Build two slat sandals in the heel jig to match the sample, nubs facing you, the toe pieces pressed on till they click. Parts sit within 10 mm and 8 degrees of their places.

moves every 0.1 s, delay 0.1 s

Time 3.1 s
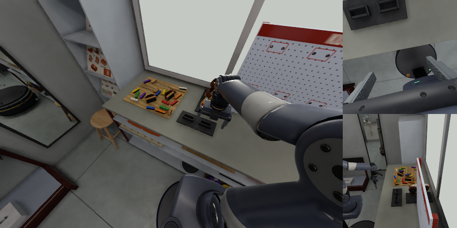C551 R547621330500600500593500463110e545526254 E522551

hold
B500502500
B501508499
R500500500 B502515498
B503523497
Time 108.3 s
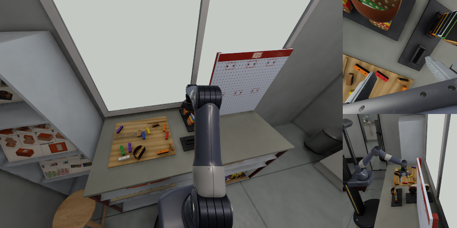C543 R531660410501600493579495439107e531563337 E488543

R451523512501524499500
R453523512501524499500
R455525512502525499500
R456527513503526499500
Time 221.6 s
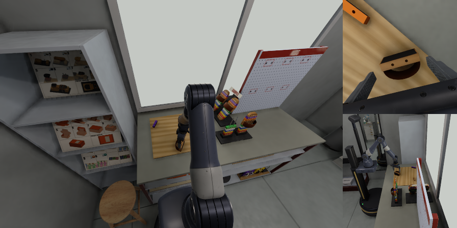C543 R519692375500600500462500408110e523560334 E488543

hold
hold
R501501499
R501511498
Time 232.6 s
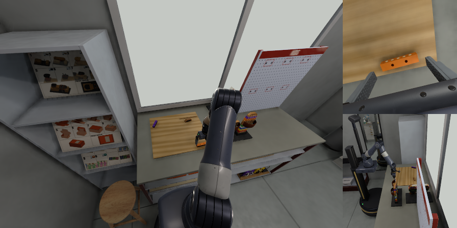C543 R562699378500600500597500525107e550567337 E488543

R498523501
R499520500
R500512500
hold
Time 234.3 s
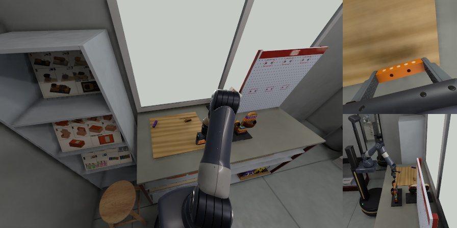C543 R561700379500600501597500525091e550569338 E488543

R499477499
R499488499
R500495499
hold
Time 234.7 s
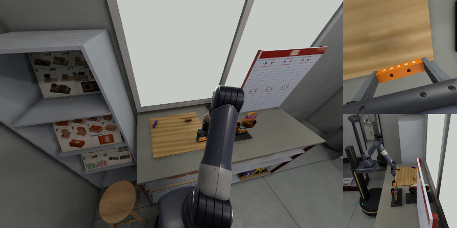C543 R561692378500600500597500525091e548563334 E488543

hold
R508492503500512500500
R516484506499525500500
R523477509499534500500
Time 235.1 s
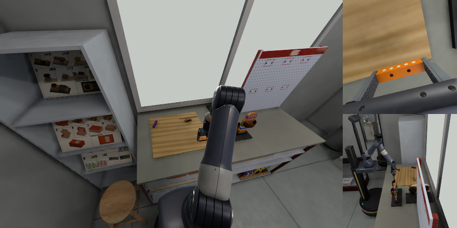C543 R564690379500600500599500512091e549562333 E488543

R527473510500540500500
R528472511500542500500
R528471511501543499500
R527472511501544499500
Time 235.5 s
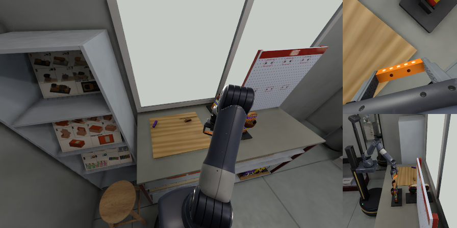C543 R575678384500600499589500454091e553560329 E488543

R526471510501544499500
R527471510502544499500
R527470510502543499500
R527470508502543500500
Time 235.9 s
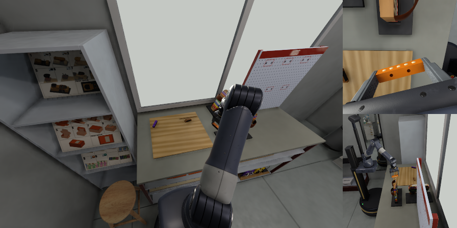C543 R587666389501600501541501409091e557558326 E488543

R526470507502543500500
R526471507502543500500
R526470507502543500500
R527469506502544500500
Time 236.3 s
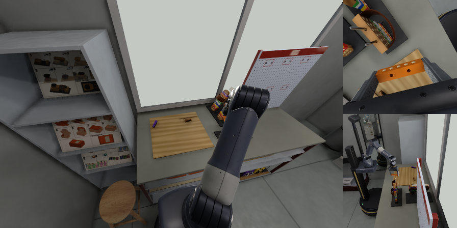C543 R599653392503600503476503403091e560557324 E488543

R527470506501543501500
R530472506500544501500
R531477507499543501500
R528490507499542502500
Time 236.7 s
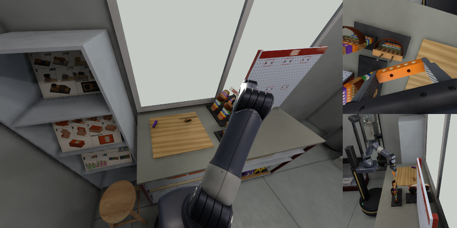C543 R613639396503600501417503444091e567563325 E488543

R522504507499538503500
R512516504499524502500
R504522501500510500500
R499515499
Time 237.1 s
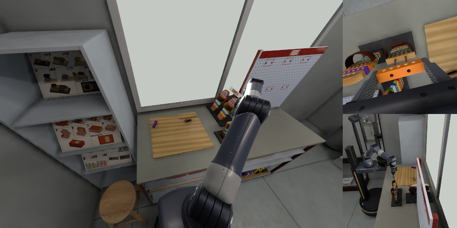C543 R619643398500600499402499479091e572571329 E488543

hold
R499499499
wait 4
R499499499
hold
hold
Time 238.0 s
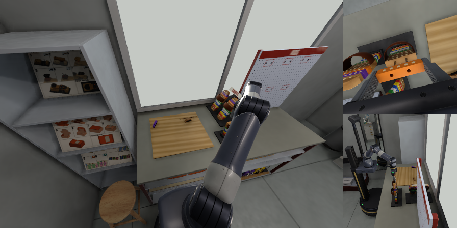C543 R619646398500600500402500479091e572571329 E488543

R498503502500501500500
R498506505
R499507505
R501506503501500500500
R501507501
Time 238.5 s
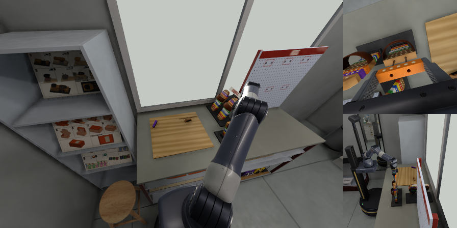C543 R619648400500600499402500480091e572574331 E488543

R499509499
R499506499
hold
hold
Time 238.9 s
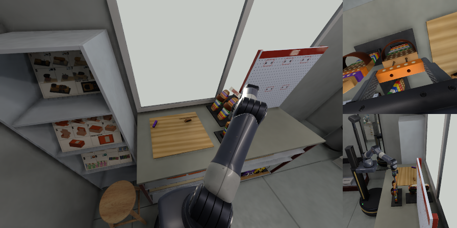C543 R619652400500600500402500480091e573575331 E488543

hold
R499508499
R499518499
R499520499
R499517499
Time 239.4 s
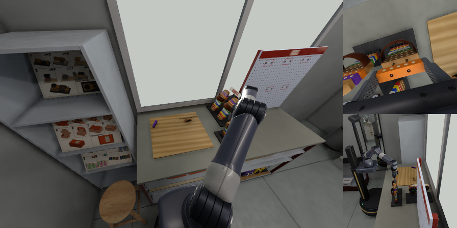C543 R619656400500600500402500480091e573576332 E488543

R500511499
R500506499500500500514
R500502499500500500512
hold
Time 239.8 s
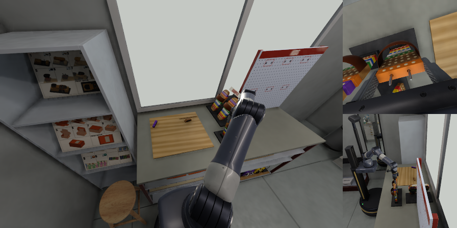C543 R619662400500600500402500480097e574578333 E488543

hold
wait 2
R499486499
R497472499500499500500
R491464501501493500500
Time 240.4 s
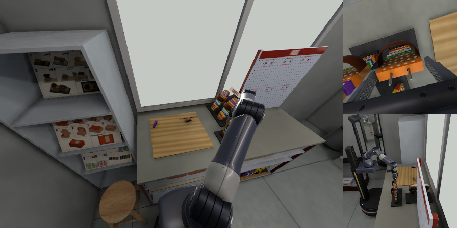C543 R619660400500600500402500480103e574577332 E488543

R483467504502485500495
R468484508501475502500
R454503510500467504500
R448512512499464505500
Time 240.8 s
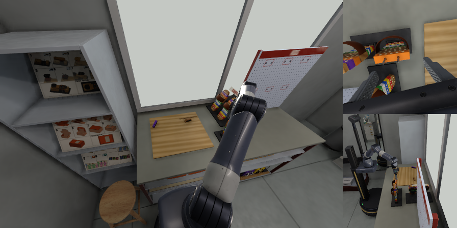C543 R611648403499600502409499459098e569571331 E488543

R448513513499463505500
R450514513500463505500
R450514514502462505500
R450514516504461504500
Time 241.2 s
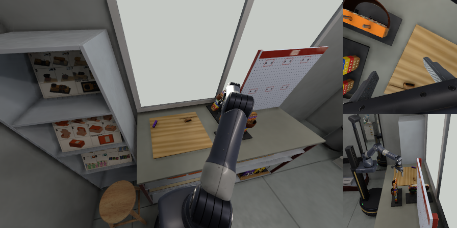C543 R589654408492600498445493417098e561571336 E488543

R451513516505461504500
R452513516505461505500
R453514517506461505500
R453514517507462504500
